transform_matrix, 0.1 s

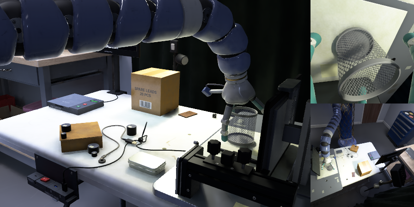R 998 -499 70, 31 -10 -94, 89 -31 33, 142, tips 0 -79 147, 68 40 147, -68 39 147. Camera 173 -734 392, 79 53 -31, 56 -83 2
matrix: 0.324 0.894 0.311 0.998 0.946 -0.307 -0.103 -0.499 0.003 0.328 -0.945 0.070; gripper: 0.142; thumb: 0.000 -0.079 0.147; index: 0.068 0.040 0.147; middle: -0.068 0.039 0.147

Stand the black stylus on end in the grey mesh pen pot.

matrix: 0.324 0.895 0.306 0.998 0.946 -0.307 -0.102 -0.498 0.003 0.323 -0.947 0.094; gripper: 0.121; thumb: 0.000 -0.068 0.147; index: 0.059 0.034 0.147; middle: -0.058 0.034 0.147
